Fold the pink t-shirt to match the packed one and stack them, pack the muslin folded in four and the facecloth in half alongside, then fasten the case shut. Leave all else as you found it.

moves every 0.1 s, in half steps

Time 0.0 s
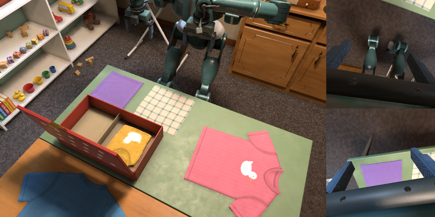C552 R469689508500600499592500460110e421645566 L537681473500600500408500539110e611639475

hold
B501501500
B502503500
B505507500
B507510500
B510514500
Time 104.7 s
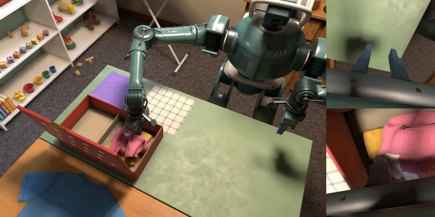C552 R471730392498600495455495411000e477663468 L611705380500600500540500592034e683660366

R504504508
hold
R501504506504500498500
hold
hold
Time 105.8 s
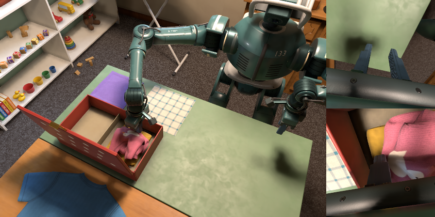C552 R471726393499600497455497411000e477662469 L611705380500600500540500592034e683660366

R500462497
R501454498
R504452501497500500500
R507452501
R510452500499500502500
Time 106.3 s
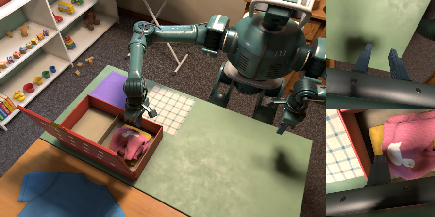C552 R472714392498600495455495411000e477659470 L611704380500600500540500592034e683660366

R514454498499500502500e504476501
R516462500
R514468501497500500500
R512474502
R509480502
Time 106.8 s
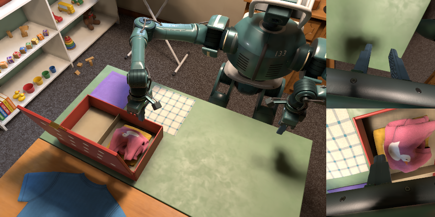C552 R476704392498600494455493411000e478655471 L611705380500600500540500592034e683660366

R509486502
R506492499
hold
hold
hold
B500499500
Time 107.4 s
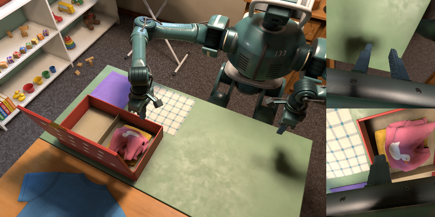C552 R477702392498600494455493411000e478654471 L611705380500600500540500592034e683660366

B500497500
B500493500
B500489500
B500486500
B500483500
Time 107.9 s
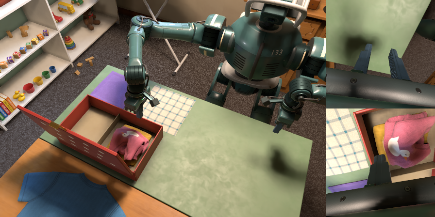C552 R473702394498600494455493411000e474654473 L607705382500600500540500592034e680660368

B500480500
B500476501
B500473501
B500471500
B500469500
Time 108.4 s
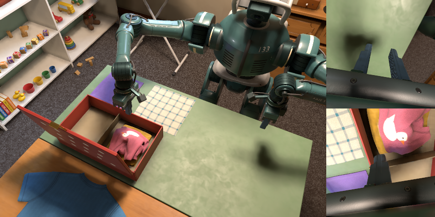C552 R461702399498600494455493411000e462654478 L595705387500600500540500592034e668660373

B500467500
B500465501
B500463501
B500462500
B500462500
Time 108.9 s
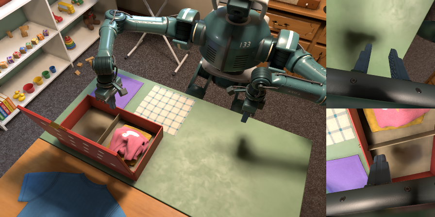C552 R444702407498600494455493411000e445654485 L578705395500600500540500592034e650660381

B500461501
B500461501
B500461500
B500461500
B500462500
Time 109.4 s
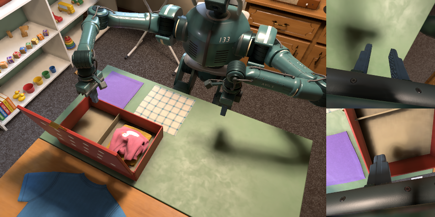C552 R424702415498600494455493411000e425654493 L558705403500600500540500592034e631660389

B500464501
B500465501
B500466500
B500468500
B500471500
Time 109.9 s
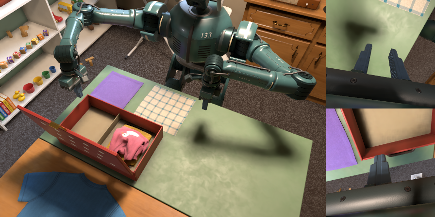C552 R407702422498600494455493411000e408654501 L541705411500600500540500592034e614660397

B500474501
B500476501
B500479500
B500482500
B500485500
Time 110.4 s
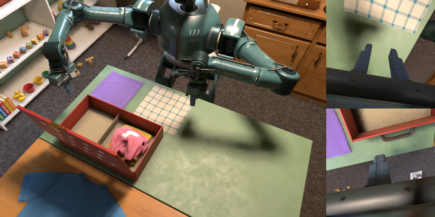C552 R396702427498600494456493411000e397654505 L530705416500600500540500592034e603660402

B500489500
B500493500
B500496500
hold
hold
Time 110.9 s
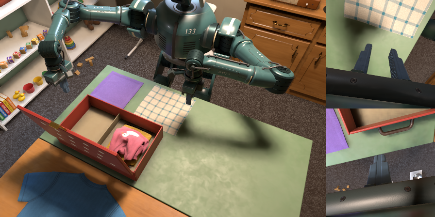C552 R393702428498600494456493411000e393654507 L527705417500600500540500592034e599660403

hold
L495498493
L487496487499500502503
L483494483497502500500
L481494482496502502503
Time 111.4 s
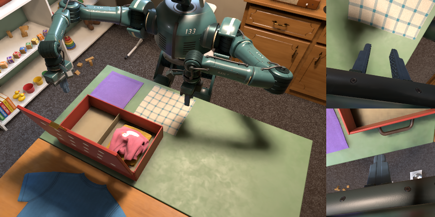C552 R393702428498600494456493411000e393654507 L525704415500600499540501592037e598660403

L478494480
L475492477496500502503
L471492472496502502500
L467494468495502503504
L462496464493502502500
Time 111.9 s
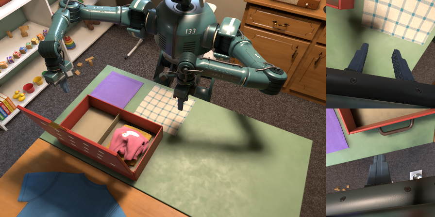C552 R393702428498600494456493411000e393654507 L517702408498600495541505591047e592659401

L457496461492502504505
L450496457492502504500
L448496456492502504506
L445498453492502504500e457490496
L442502454491502505506
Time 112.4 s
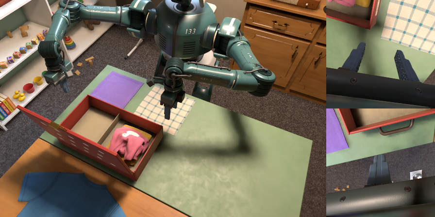C552 R393702428498600494456493411000e393654507 L504701396495599488543513590058e581658399

L444504455491502505500
L441508455489502504505
L443514457489502504500
L444518461491500505505
L450518463491500505500
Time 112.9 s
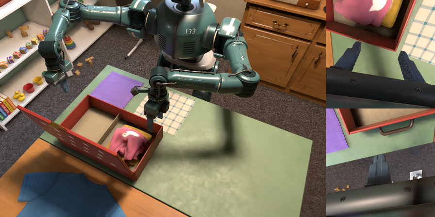C552 R393702428498600494456493411000e393654507 L489704384491598480543522588074e568659399

L451520466492502504503
L457520471492502504500
L462520474492500504503
L466518478495500503500
L469516481496500502500
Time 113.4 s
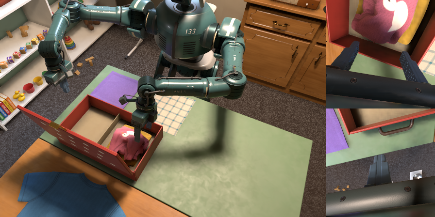C552 R393702428498600494456493411000e393654507 L478709377489596474543528586080e558662400

L473514483495500503500e476502504
L478512485495500503504e482500503
L483510489
L485510490497500500500
L489506494
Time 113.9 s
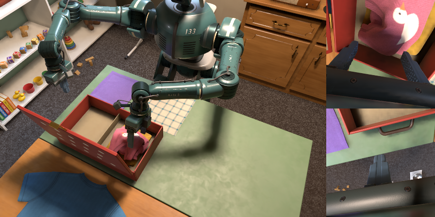C552 R393702428498600494456493411000e393654507 L472712373487595471543532585084e553663401

hold
hold
L500504500
L501506498
L501508498
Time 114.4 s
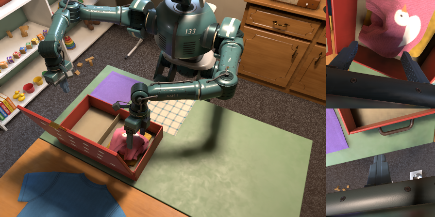C552 R393702428498600494456493411000e393654507 L472713372487595470543532584084e552664401

L501510498503500500497
L500512500503500500497
L500512500
L500514500
L501516498501500498500
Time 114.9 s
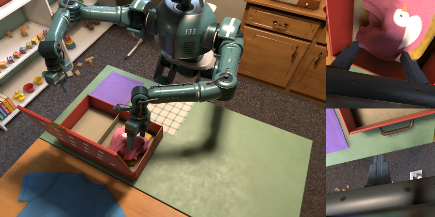C552 R393702428498600494456493411000e393654507 L472717372487595472543531585081e552666401

L500518497
L500518497503500500497
L501520498504500498500
L500520500
L499518502503500500500
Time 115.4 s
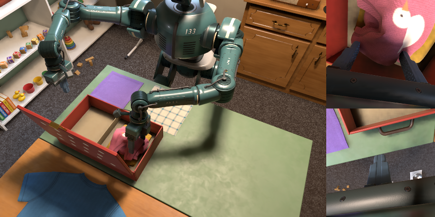C552 R393702428498600494456493411000e393654507 L472722372489596474543528586078e551669401

L500516500504500498497
L500516500504500498500
L500516500504502498500
L500514500507500498500
L502510501508500496500
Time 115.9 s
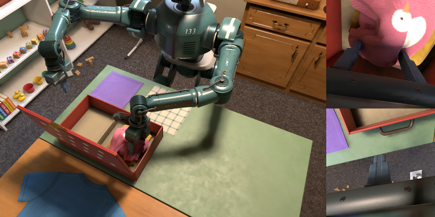C552 R393702428498600494456493411000e393654507 L472725372490597479544523587075e550671401

L502510501509500495500
L500512503511500496503
L500512503511500496503
L502510504509500495500
L502510504507500495500
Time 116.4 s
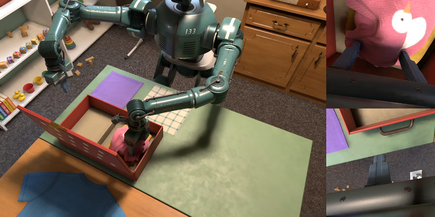C552 R393702428498600494456493411000e393654507 L472726372495599488545513589077e546672402

L502510504505500497500
L503508503507500498500
L502508501505500497500
L500508503504500498500
L500508503504500498497
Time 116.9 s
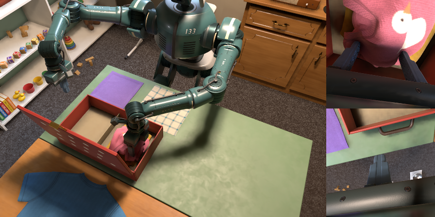C552 R393702428498600494456493411000e393654507 L472727373496600493545508589076e544673403

L502508501501500498490
L500506500501500498500
L501504498500500500509
hold
hold
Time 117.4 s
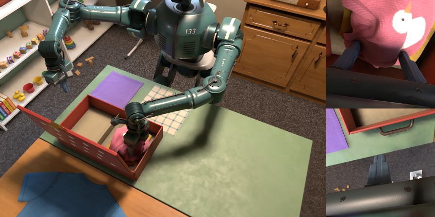C552 R393702428498600494456493411000e393654507 L472727373497600494545507589076e544673403

hold
L500506500
L500506500500500500504
L502506501
L502506504500500500504
L503506505
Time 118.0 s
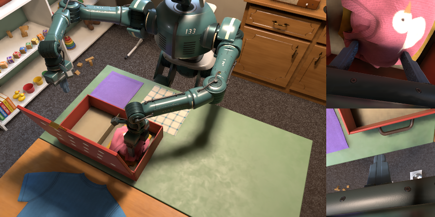C552 R393702428498600494456493411000e393654507 L472727373497600494545507589083e544673403

L503506505500500500504
L502506504
L502504504501500498504
L502504504
L502504504500500500504
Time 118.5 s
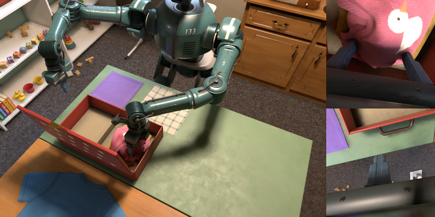C552 R393702428498600494456493411000e393654507 L473728375497600494545506589094e545673403

L502504504
L502502504500500500504
L503502505
L503502505500500500504
Re500500500 L502502504e501494498
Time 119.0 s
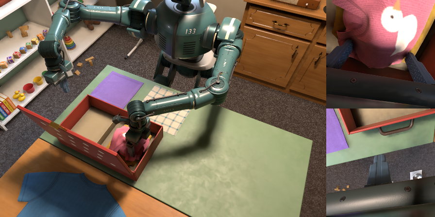C552 R393702428498600494456493411000e393654507 L474728376497600494545507589102e546673402

L502502504501500498504
L502502504
L502502504500500500503
L502502504
L502502504
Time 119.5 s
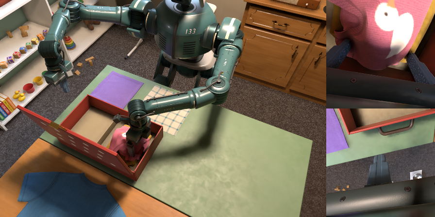C552 R393702428498600494456493411000e393654507 L474728377497600494545507589110e547672402

hold
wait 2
L500498500
L500492500
L500488500500500500500
L500484500499500502496
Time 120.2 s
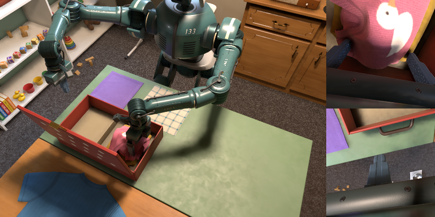C552 R393702428498600494456493411000e393654507 L474727377497600494545507589109e547672402

L500482500
L500478497497500500494
L500476497
L498474499497500500494
L498476499497500503500
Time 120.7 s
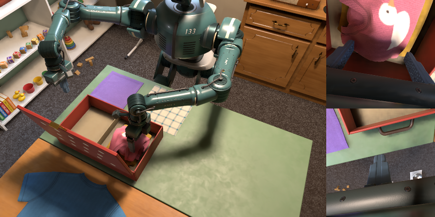C552 R393702428498600494456493411000e393654507 L474721377496600492545509589096e548669402

L498476496498500506486
L498478490497500510500
L497478485497498513481
L498480480496498515500
L498482478497500516484
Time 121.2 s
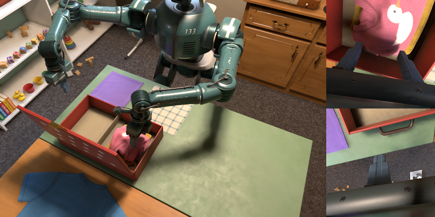C552 R393702428498600494456493411000e393654507 L473715374487598489543516589068e552667400

L496484476499500514500
L496488473498498512490
L496490473497498510500
L498494478498500509494e511498499
L498496480499500507500e506494499
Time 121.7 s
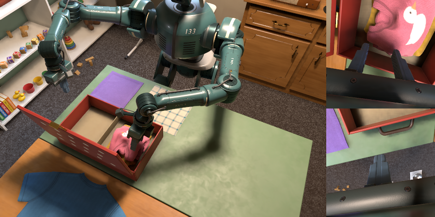C552 R393702428498600494456493411000e393654507 L472712367476596487541522589044e555668400

L497496482499500507496
L497496485498500506500
L499498489499500504500
L499500494
hold
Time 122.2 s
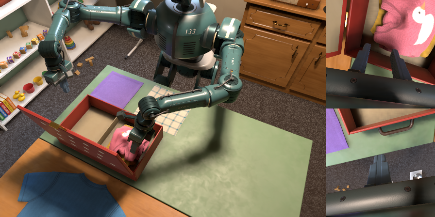C552 R393702428498600494456493411000e393654507 L472711364472595486539525589040e556667400

hold
L499500504
L498500509
L500500510500500497500
L500500510
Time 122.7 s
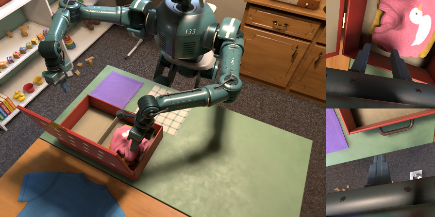C552 R393702428498600494456493411000e393654507 L472711365473595486540524589040e556667400

L497500513498500496500
L497500516498500496500
L496500517499500494500
L498500519499500494500
L498500522499500494500
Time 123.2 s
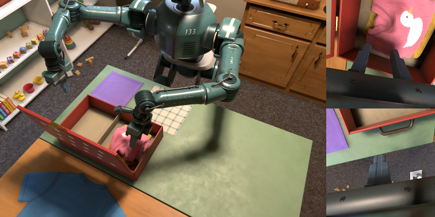C552 R393702428498600494456493411000e393654507 L471711370477596485541523588040e555666400

L497500523499500494503
L496500525501500493500
L496500527499500492500
L496500530499502492500
L498502532499502492500
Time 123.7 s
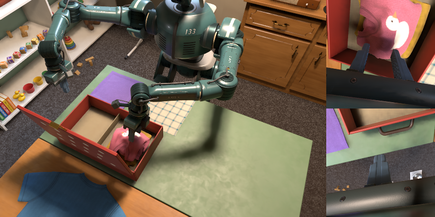C552 R393702428498600494456493411000e393654507 L470711377484597484543521588043e552665401

L497506536499500494500
L497512539499500494500
L497516539499500494500
L497520536499500494500
L497520529499500494500
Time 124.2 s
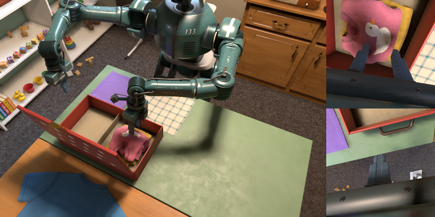C552 R393702428498600494456493411000e393654507 L469715387489598483544520588043e550666401

L498522522499500494500
L499522514499500494500
L499520507
L500520503e497500500
L500522500e500500500
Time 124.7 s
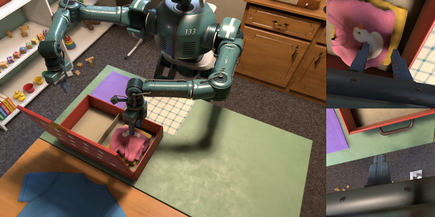C552 R393702428498600494456493411000e393654507 L469720390492598483544519588043e548667402

L498520499500500500500e500506500
L500522500e496514499
L500518500
L501518498
L500516497
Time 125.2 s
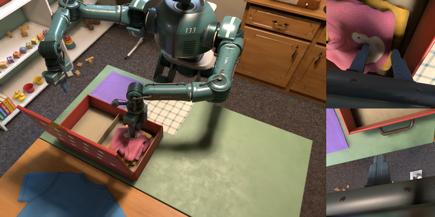C552 R393702428498600494456493411000e393653507 L469726389492598483544519588043e548670402

L500514497
L500512500
L500512500
hold
hold
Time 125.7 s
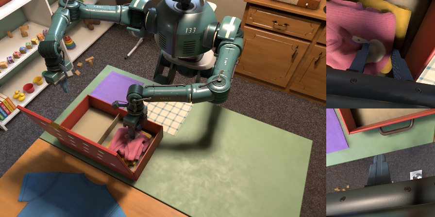C552 R393702428498600494456493411000e393653507 L469728389492598483544519588043e548671402

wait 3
L500504500501500498495
L500504497
L498506496501500498495
L498506496
L498506496503500500495
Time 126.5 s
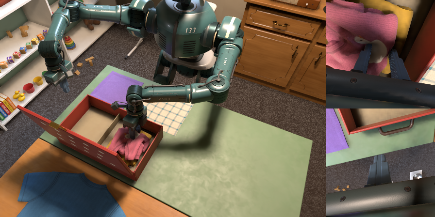C552 R393702428498600494456493411000e393653507 L468728388492598483545519588035e547671402

L497506495
L498506496501500498495
L499506494
L499508494500500500495
L497508495
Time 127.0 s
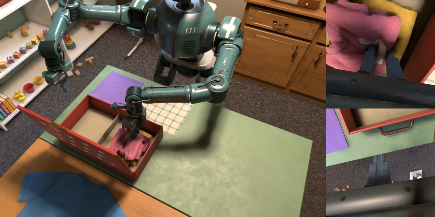C552 R393702428498600494456493411000e393653507 L468728387492598483544519587021e547671402

L498508496503500500495
L498508493
L498510493501500498495
hold
L498510496501500498496
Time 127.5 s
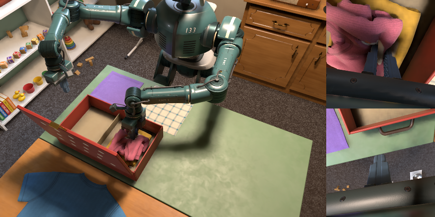C552 R393702428498600494456493411000e393653507 L467728386492598483545519587013e546671402

hold
L500510497503500500497
hold
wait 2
L500512500501500498497
L501506498
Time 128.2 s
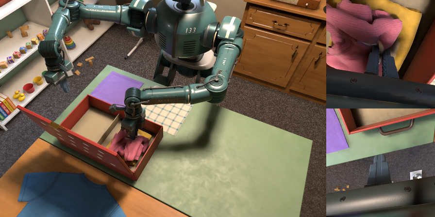C552 R393702428498600494456493411000e393653507 L467728385492598483545519587008e545671403

L500500497
L500492497
L498486496
L498482496
L498478496
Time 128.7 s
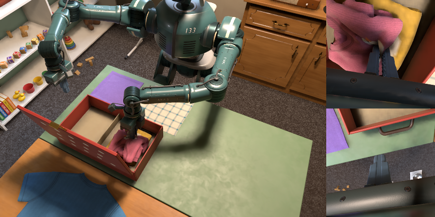C552 R393702428498600494456493411000e393653507 L467724384493598484545518588007e545670403

L498474496
L498472496
L497470497
L498468496
L497464495
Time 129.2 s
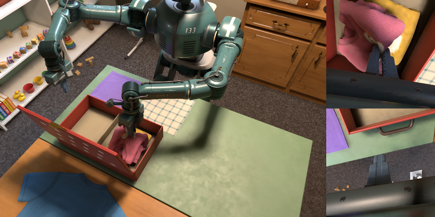C552 R393702428498600494456493411000e393653507 L466716383493598484545518588007e544667403

L497462495
L497458495501500498500
L498452493e494470508
L499444492
L500438490503500500500
